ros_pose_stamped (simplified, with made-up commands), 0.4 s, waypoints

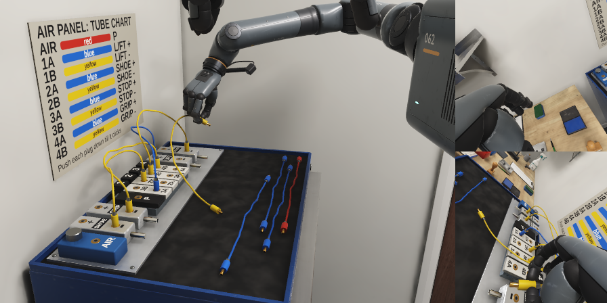R 548 -406 140, 17 -4 -98, 51 86 6, 0, tips 16 34 108, 25 56 109, 6 45 64, -14 43 57. L 421 331 441, 0 0 -100, -100 0 0, 96, tips 17 13 122, 29 -106 123, 6 -107 125, -18 -107 121. Base. Camera 460 652 453, 1 -94 -35, -100 -1 0
right_pose: {position: {x: 0.5482, y: -0.4058, z: 0.1397}, orientation: {x: 0.268, y: 0.959, z: 0.005, w: 0.089}}
right_gripper: {position: 0.0000}
right_thumb: {thumb_x: 0.0162, thumb_y: 0.0339, thumb_z: 0.1075}
right_index: {index_x: 0.0247, index_y: 0.0555, index_z: 0.1090}
right_middle: {middle_x: 0.0056, middle_y: 0.0449, middle_z: 0.0636}
right_ring: {ring_x: -0.0135, ring_y: 0.0426, ring_z: 0.0566}
left_pose: {position: {x: 0.4210, y: 0.3311, z: 0.4415}, orientation: {x: -0.707, y: 0.707, z: -0.001, w: 0.000}}
left_gripper: {position: 0.0960}
left_thumb: {thumb_x: 0.0169, thumb_y: 0.0126, thumb_z: 0.1220}
left_index: {index_x: 0.0291, index_y: -0.1060, index_z: 0.1235}
left_middle: {middle_x: 0.0056, middle_y: -0.1069, middle_z: 0.1246}
left_ring: {ring_x: -0.0180, ring_y: -0.1070, ring_z: 0.1210}
base: {forward: 0.0000, left: 0.0000, turn_left: 0.000}

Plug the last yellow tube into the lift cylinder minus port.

right_pose: {position: {x: 0.5898, y: -0.3918, z: 0.1448}, orientation: {x: 0.425, y: 0.875, z: -0.002, w: 0.230}}
right_thumb: {thumb_x: 0.0187, thumb_y: 0.0421, thumb_z: 0.1040}
right_index: {index_x: 0.0237, index_y: 0.0478, index_z: 0.1049}
right_middle: {middle_x: 0.0056, middle_y: 0.0450, middle_z: 0.0635}
right_ring: {ring_x: -0.0135, ring_y: 0.0428, ring_z: 0.0568}
left_pose: {position: {x: 0.4216, y: 0.3312, z: 0.4412}, orientation: {x: -0.707, y: 0.707, z: -0.001, w: 0.000}}
